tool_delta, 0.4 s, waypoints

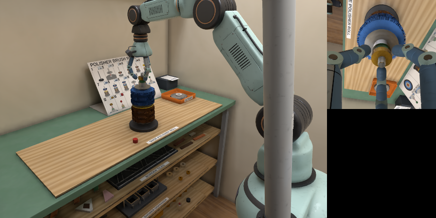R -95 279 1013, 0 100 0, -54 0 84, 40, tips 0 -28 147, 24 14 147, -24 14 146. Base. Camera 535, 0 40 92, 100 0 0

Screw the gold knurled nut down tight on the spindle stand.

R500500500501500395500t500500500i500500500m500500500 B500500500
